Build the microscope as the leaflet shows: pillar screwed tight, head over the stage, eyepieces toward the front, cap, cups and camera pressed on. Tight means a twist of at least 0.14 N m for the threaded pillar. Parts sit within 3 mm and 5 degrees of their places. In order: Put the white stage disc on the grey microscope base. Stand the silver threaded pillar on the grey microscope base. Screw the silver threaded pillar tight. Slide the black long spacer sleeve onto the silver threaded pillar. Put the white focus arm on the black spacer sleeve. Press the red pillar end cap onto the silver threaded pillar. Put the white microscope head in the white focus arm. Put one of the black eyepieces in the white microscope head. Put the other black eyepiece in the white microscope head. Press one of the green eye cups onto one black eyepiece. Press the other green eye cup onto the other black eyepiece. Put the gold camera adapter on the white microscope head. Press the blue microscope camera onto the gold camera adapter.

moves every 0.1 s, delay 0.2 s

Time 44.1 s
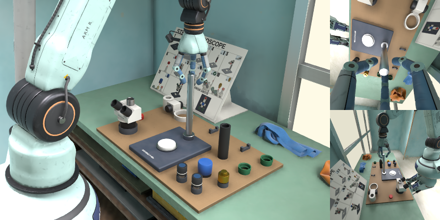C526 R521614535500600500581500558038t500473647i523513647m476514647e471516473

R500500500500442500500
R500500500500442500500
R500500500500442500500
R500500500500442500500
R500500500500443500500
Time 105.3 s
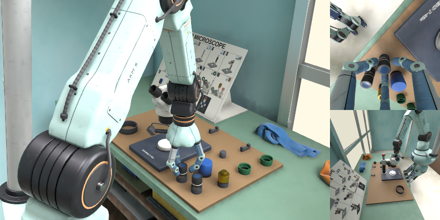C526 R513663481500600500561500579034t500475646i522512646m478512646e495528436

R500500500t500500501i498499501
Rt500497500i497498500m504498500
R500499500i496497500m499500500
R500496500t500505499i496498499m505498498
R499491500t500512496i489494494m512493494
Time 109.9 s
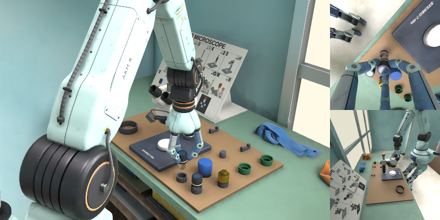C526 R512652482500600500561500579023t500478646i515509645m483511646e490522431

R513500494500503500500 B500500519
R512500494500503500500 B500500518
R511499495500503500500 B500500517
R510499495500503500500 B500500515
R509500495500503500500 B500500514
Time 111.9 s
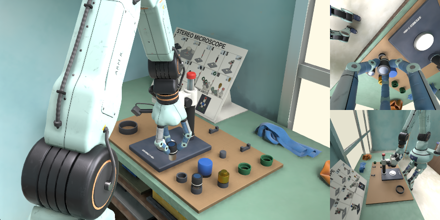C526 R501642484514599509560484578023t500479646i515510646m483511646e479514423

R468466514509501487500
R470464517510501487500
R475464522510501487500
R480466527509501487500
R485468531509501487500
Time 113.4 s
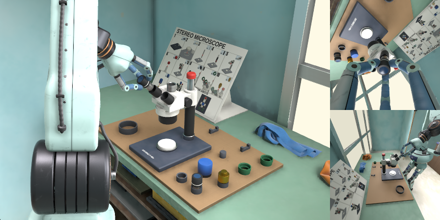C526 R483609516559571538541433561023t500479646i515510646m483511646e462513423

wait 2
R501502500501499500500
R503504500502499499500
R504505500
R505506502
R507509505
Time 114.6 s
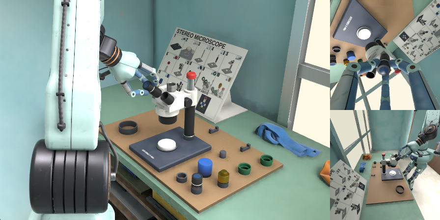C526 R487614519559570540540431561023t500479646i515510646m483511646e463515428

hold
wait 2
Rt500509496i492496496m510493495
R500500500t500501500i499500500m501500500
R499500500t500498500i502501500m498501500
R499499499t500496500i503502500m497501500
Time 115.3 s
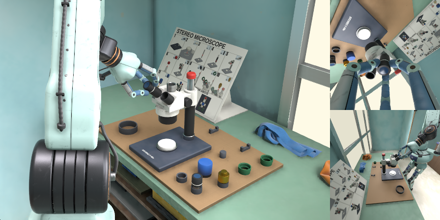C526 R487614519559570540540431561025t500479646i516511646m483512647e463515428

R496495498t500492500i509504500m493503500
R493491495t500492500i509504500m492503499
R490488492t500496500m495502500
R488487491i503501500m498500500
R492490495
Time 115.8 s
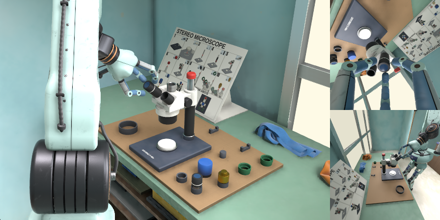C526 R484611516559570540540431561043t500470646i525515646m475516646e462513425

hold
hold
hold
R497502487498500503500
R493504473497501506500
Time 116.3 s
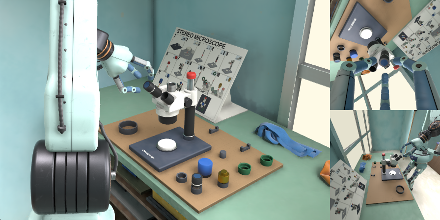C526 R482609515559570540540431561044t500470646i525515646m474515646e462512423

R491505461495501508500
R492508455493501510500i501500500m499500500
R497512453492501512500
R505517454491502513500
R515523459491502513500
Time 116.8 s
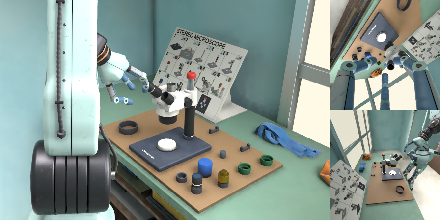C526 R478613495547582532551445566044t500470646i526515646m474515646e465506409

R523528465491502514500t500499500
R531531475491502513500
R537532483492502512500
R540532488493501511500
R541531491493501510500
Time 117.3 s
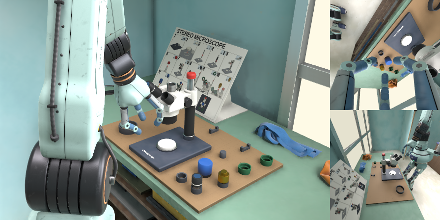C526 R491628477526595517564469571045t500469646i526515646m473515646e471506407

R542533490493501509500
R542533490494501509500i501501500
R541532490494501509500
R539531491494501509500
R531524493495500507500
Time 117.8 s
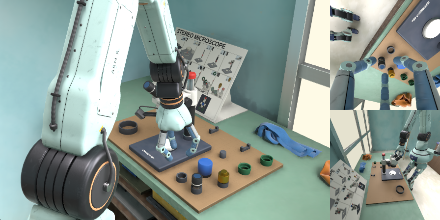C526 R513646471508600505569491571046t500469646i527516646m473515646e485514421

R521516494497500505500
R510508496
hold
hold
hold
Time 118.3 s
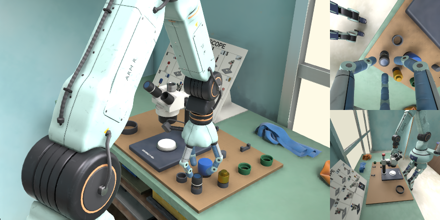C526 R523654469499600500570500571046t500469646i527516646m473515646e495521426

hold
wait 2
R499506499
R498513498499500500500
R498515499
R499514500t500503500i497498500m502499500
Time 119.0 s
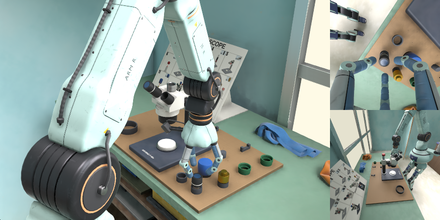C526 R522656468500600500570500571046t500469646i527516646m473515646e495522428

R499512500t500504499i495497498m505497498
R499508499t500503500i497498500m504498500
R500504499t500510501i491495501m509495501
R500502499t500503499i496497499m504498499
Rt500502500i498499500m503499500
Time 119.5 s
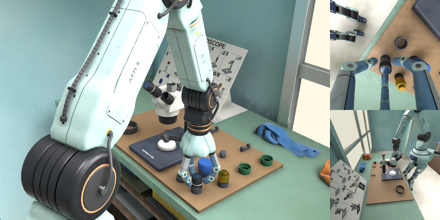C526 R522662468500600499570501571038t500473646i523514646m477513646e497525430

Rt500502499i498499499m503499499
Rt500509498i490495497m510494496
Rt500511497i487493495m513492494
R500499500t500512495i484491492m517490491
R500496500t500509496i487493494m515493493
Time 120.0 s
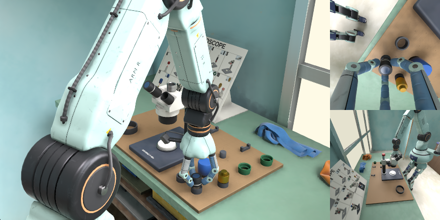C526 R522662468500600500570500571025t500480645i518511646m481510646e497525431

R500491500
R500486500
R500483501
R500483501t500510495i485492492m516492492
R500486501t500512495i483491491m518491491
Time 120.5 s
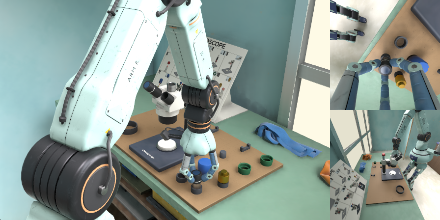C526 R522658468500600500570500571024t500481645i518510646m482510646e495522427

R501490500t500513494i481490490m520489489
R501495500
Rm520490489
hold
hold
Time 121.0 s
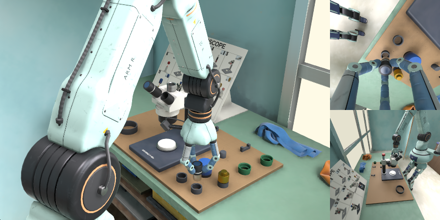C526 R522652468500600500570500571024t500481645i518510646m482510646e494520425

R493489506503501497500
R485478512507503494500
R477470517510504491500
R473465521512505489500
R472462523513506489500
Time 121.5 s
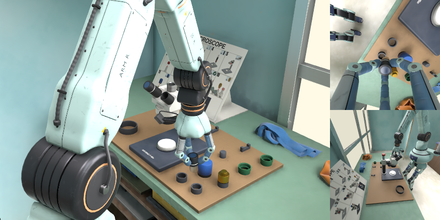C526 R517644473509599508572488568024t500481645i518510646m482510646e486514420

R472462523513506489500
R472462523513506489500
R471463524513506489500
R472463524514506489500
R473464525514506488500
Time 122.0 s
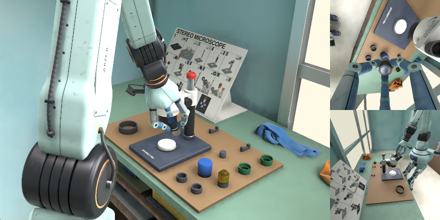C526 R502623486531590529573457554024t500481645i518510646m482510646e473506407

R474465526513506488500
R476470527513505489500
R489487522509503493500
R503503516505502497500
R506506509
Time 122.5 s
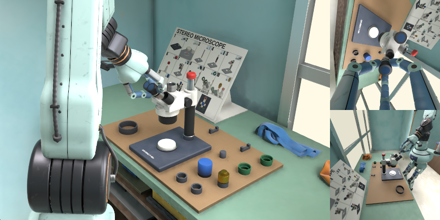C526 R490607500551574544566434536024t500481645i518510646m482510646e468505407

R503503503
hold
hold
hold
hold
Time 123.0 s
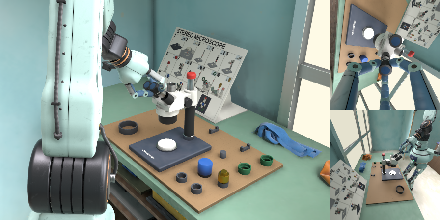C526 R492609502552573544566433534024t500481645i518510646m482510646e468506409

hold
R501502500500500499500
R502503501i481491490m520491490
R503504502
R504505503
R506509506
R508511509
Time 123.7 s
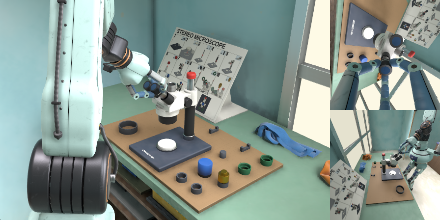C526 R493611503553573544565432534024t500481645i518510646m482510646e468507411

R507509507
R504505503
hold
hold
hold
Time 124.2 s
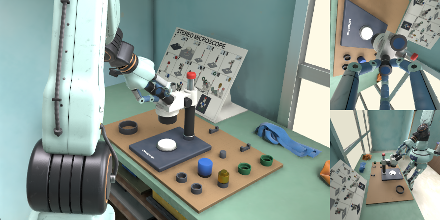C526 R496615506553573544565432534024t500481645i518510646m482510646e468509416

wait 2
Rt500506497i490495495m511495495
R500499500t500499500i499500500m501500500
Rt500498500i502501500m498501500
R499498499t500496500i503502500m497502500
R496495497t500492500i506504500m494504500
R493491494t500491500i506504500m494504500
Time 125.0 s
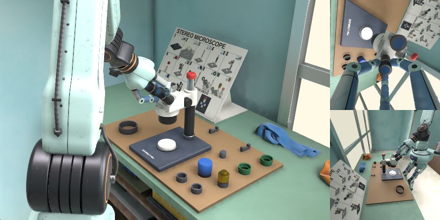C526 R496614506553573544565432534028t500479646i520511646m480511646e468509415

R490487492t500495501
R490486492t500498501i502501501m498501500
R494491495
R498497498500500500500
hold
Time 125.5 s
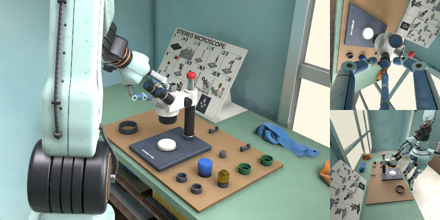C526 R492609502553572545565432534044t500470647i526515646m474515646e467506409

hold
R503487500499500502500
R508475500497500503500t500499500i501500500
R522470501495499505500
R536472503494499507500t500499500i501501500m499501500
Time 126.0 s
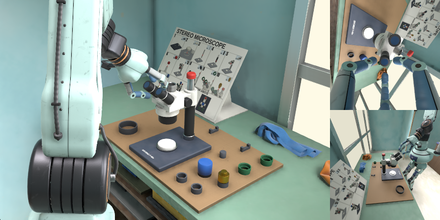C526 R493605502551574544566433534044t500470647i526515647m474515646e468505405

R547479504494500507500
R552488503493500507500t500499500i501501500m499501500
R553495502494499506500
R554498502495499505500t500499500m499500500
R553500502495499505500
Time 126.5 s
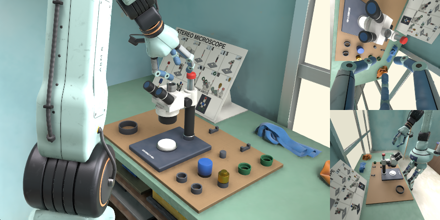C526 R515594503541584535574447542047t500469647i527516647m473516646e473505404

R552501502494500505500t500499500i501500500m499501500
R551506502494500505500
R550512503494499506500t500499500m499501500
R548520502495499506500
R545528501494500506500t500499500i501501500
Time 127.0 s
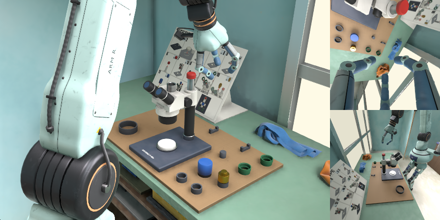C526 R543596504531591526578460547049t500468647i528516647m472517646e486512416

R537536500494500506500
R531541501494499506500t500499500m499500500
R526545501495499505500
R521547501495500505500t500499500i501500500
R518549501495500505500
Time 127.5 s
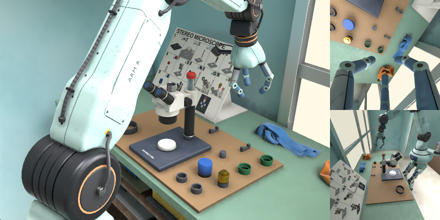C526 R564614504518597516582476552051t500466647i529517647m471517647e503528430

R517549501495500505500t500499500i501501500m499501500
R518549501495500505500
R518549501496499505500
R517550501496499505500
R516546500496500505500
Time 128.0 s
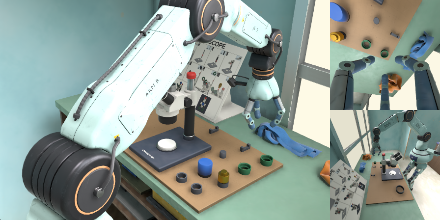C526 R574641504508600506583490554054t500465647i530518647m470517647e516550440

R512537500497500504500
R507525500498500502500
R503512500499500501500
hold
hold
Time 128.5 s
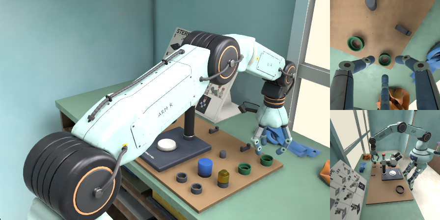C526 R580660504500600500584500555054t500465647i530518647m470518647e523569444

hold
hold
hold
hold
R501506499
R502512499
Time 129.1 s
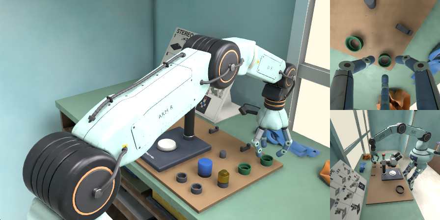C526 R580661504500600500584500555054t500465647i530518647m470518647e524569444

R501515499
R500514499t500501500i498499499m501499500
R500511499t500505499i493496498m506496499
R500507500t500505500i495497500m504498500
R500503500t500504500i498499500
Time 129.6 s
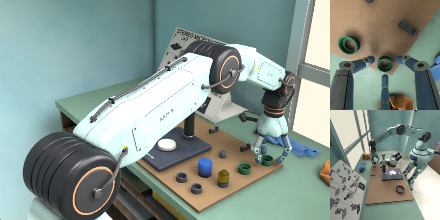C526 R580668503500600500584500555050t500467647i528516646m471516646e524573445

Rt500510497i489493496m512493496
R500500500t500504500i496498500m504498500
Rt500503501i498499501m502498501
Rt500505498i493496497m507496497
Rt500516493i480488489m521488489
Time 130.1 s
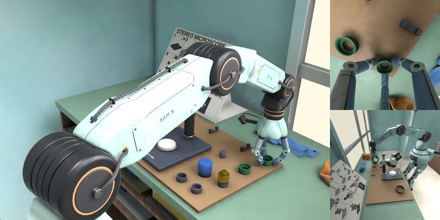C526 R580668503500600500584500555036t500474646i522513646m477513646e525573445

R500499500t500524487i470483480m530483480
R500497500i472484481
R500491500i472484482
R500486500t500522489i473484482
R500485500m529484482
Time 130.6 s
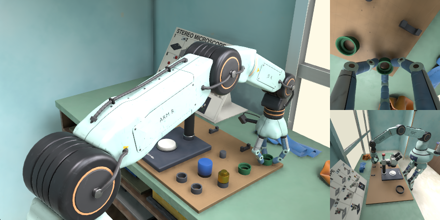C526 R580667503500600500584500555031t500476645i520512645m479512645e524572445

R500488500
R500493500
hold
R500500500
hold
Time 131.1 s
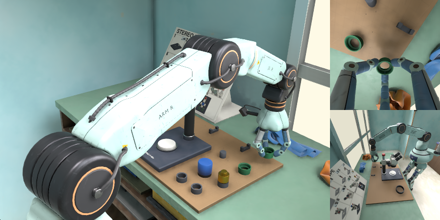C526 R580661503500600500584500555031t500476645i520512645m479512645e524569444

R498498500
R490491500501499498500
R479482501502498496500
R468471502503498493500
R461465502504497492500
R459462502505497492500
R461463502505498493500
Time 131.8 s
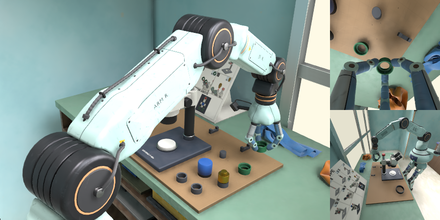C526 R570652504508600504582491557031t500476645i520512645m479512645e513547441

R461461503504497492500
R461461503504497492500
R460461504504497492500
R461463503504498492500
R460464503504498493500
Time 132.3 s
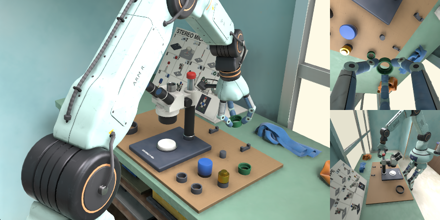C526 R549631506523596514576473560031t500476645i520512645m479512645e494525432

R459464503505497493500
R458463502505497492500
R458464501504497492500
R457467502504497492500
R456471503505497492500
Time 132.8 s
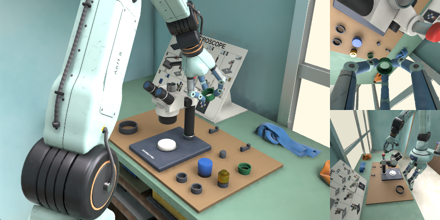C526 R527611508537590524567456560031t500476645i520512645m479512645e479512419

R453478504505497491500
R450485503505497491500i473483482m529485481
R448495503505497491500
R448504504505497491500
R450514505505497492500
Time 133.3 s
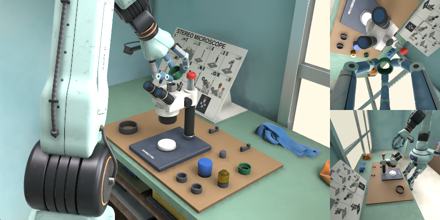C526 R501598510549580535555440559031t500476645i520512645m480512645e469507411

R456520507505497493500
R476522508503498496500
R496520509501499498500
R504513506
hold
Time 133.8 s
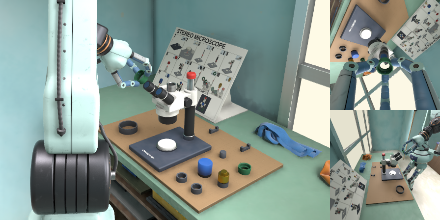C526 R481606514557570543544430556031t500476645i520511645m480512645e463511420

hold
hold
hold
hold
hold
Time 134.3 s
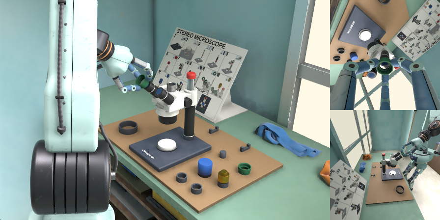C526 R482608515557570543543430556031t500476645i520511645m480512645e463511421

R502502500
R504504501501500500500
R505505501
R504505501i472484482m528484482
R503504502
R502503503
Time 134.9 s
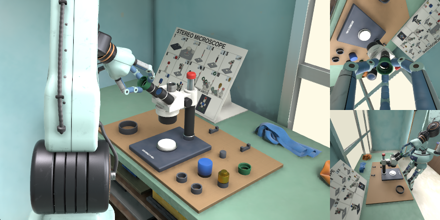C526 R484610515557570543543429556031t500476645i520511645m480512645e463512422

R503503503
R503503503
hold
hold
R499499499
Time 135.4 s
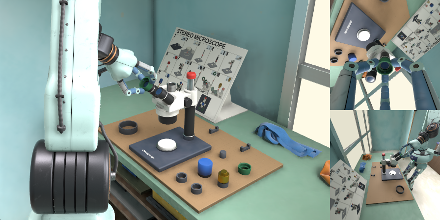C526 R485611516557570543543429556031t500476645i520512645m480512645e463513423

R498497498
R498497498
hold
hold
hold
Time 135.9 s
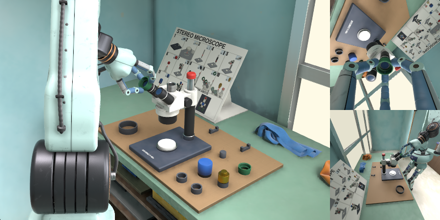C526 R484610516557570543543429556031t500476645i520512645m480512645e463512422

hold
R501501501
R502502502
R502502501
R501501500t500517492i478487488m522487488
Rt500506498i492495497m508495497
Rt500499500i501500500m499500500
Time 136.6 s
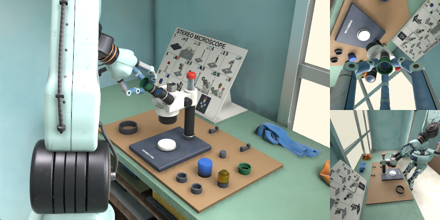C526 R485611516557570543543429556032t500476645i520512645m479512645e463512423

R499499499t500497500i502501500m498502500
R498499499t500495500i504502500m496502500
R496496498t500493500i506504500m494503500
R494492496t500495501i506504501m495503501
R492489493t500497501m496502501
R491488492
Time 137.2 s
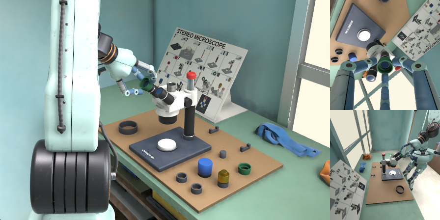C526 R483610515557570543544429556045t500468645i526515645m474515645e463512421

R493492495
hold
hold
Rt500499500
R501499499i501500500
